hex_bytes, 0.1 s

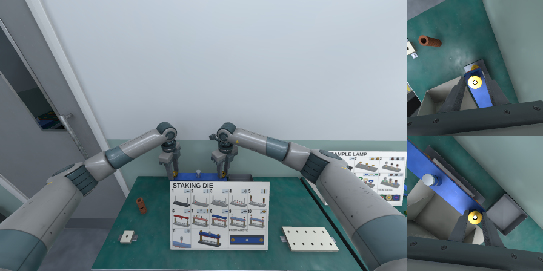R 101 576 507, 1 100 1, 83 -1 56, 32. L -157 576 511, 0 100 0, 27 0 96, 50. Base. Camera 1553, 0 55 84, 100 0 0

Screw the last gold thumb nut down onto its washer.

8008008008007FD9F1C8B8008008008008008009B8800800800
